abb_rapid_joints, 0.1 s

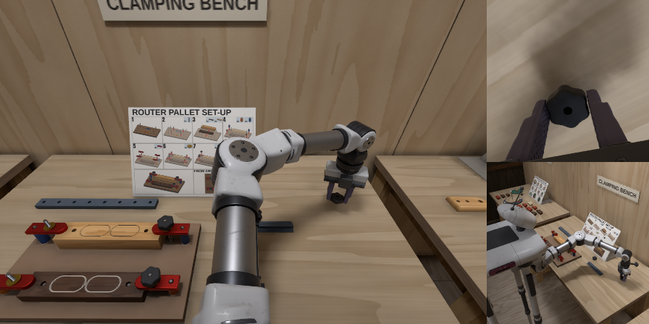R joints -7 101 102 73 76 81 -46, 786 -298 49, 1 0 -100, -31 -95 0, 40. Torso joints 554. Base. Head 0 37. Camera 257 0 581, 80 0 -60, 0 -100 0
MoveAbsJ [-7.1,101.0,102.3,73.4,76.3,81.2,-46.3], vmax, fine, tool0;
g_MoveTo 39.9;
Set_torso [554.5];
Set_base [0.0,0.0,0.0];
Set_head [0.0,36.6];

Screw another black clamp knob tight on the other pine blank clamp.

MoveAbsJ [-8.6,103.9,100.2,74.3,74.2,83.9,-45.9], vmax, fine, tool0;
g_MoveTo 29.9;
Set_head [-0.1,36.6];
